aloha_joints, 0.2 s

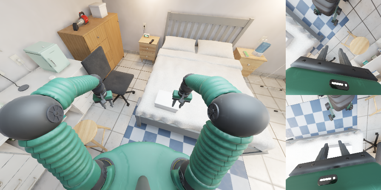R joints -1 18 -10 110 3 52 3, 440 -249 973, 0 -1 -100, 24 97 -1, 40. L joints 19 18 13 111 -5 52 11, 437 252 971, 0 0 -100, -25 97 0, 41. Torso joints 607. Base. Head 0 54. Camera 89 0 1588, 59 0 -81, 0 -100 0
[0.327, 0.315, 0.220, 1.938, -0.092, 0.906, 0.191, 0.37, -0.022, 0.318, -0.176, 1.924, 0.061, 0.916, 0.060, 0.36, 0.607, 0.000, 0.000, 0.000, -0.001, 0.950]

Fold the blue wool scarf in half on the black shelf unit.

[0.319, 0.319, 0.220, 1.932, -0.097, 0.909, 0.202, 0.37, -0.015, 0.324, -0.177, 1.919, 0.066, 0.915, 0.050, 0.36, 0.608, -0.043, 0.017, 0.088, 0.000, 0.950]
